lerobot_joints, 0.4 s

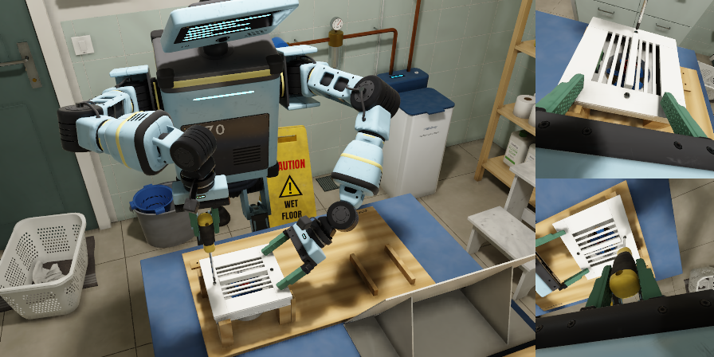R joints 119 22 -97 76 -74 94 57, 528 -118 296, -1 1 -100, -6 -100 -1, 33. L joints 116 21 -144 83 -147 -34 58, 526 32 131, 6 -85 -53, -100 -7 0, 109. Torso joints 502. Base. Camera 1322 -148 988, -79 17 -59, 24 97 -3
{"right_j1.pos": 118.8, "right_j2.pos": 21.8, "right_j3.pos": -96.7, "right_j4.pos": 75.8, "right_j5.pos": -73.8, "right_j6.pos": 93.7, "right_j7.pos": 56.9, "right_grip.pos": 30, "left_j1.pos": 116.3, "left_j2.pos": 20.7, "left_j3.pos": -143.6, "left_j4.pos": 83.1, "left_j5.pos": -147.2, "left_j6.pos": -34.4, "left_j7.pos": 57.8, "left_grip.pos": 100, "t1.pos": 501.6, "forward.pos": 0.0, "left.pos": 0.0, "turn_left.pos": 0.0}

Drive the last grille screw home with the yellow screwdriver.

{"right_j1.pos": 116.3, "right_j2.pos": 22.3, "right_j3.pos": -92.7, "right_j4.pos": 75.6, "right_j5.pos": -77.1, "right_j6.pos": 96.1, "right_j7.pos": 2.8, "right_grip.pos": 0, "left_j1.pos": 116.2, "left_j2.pos": 20.3, "left_j3.pos": -144.0, "left_j4.pos": 83.0, "left_j5.pos": -147.3, "left_j6.pos": -34.1, "left_j7.pos": 58.0, "left_grip.pos": 100, "t1.pos": 501.1, "forward.pos": -0.2, "left.pos": 0.2, "turn_left.pos": 0.0}
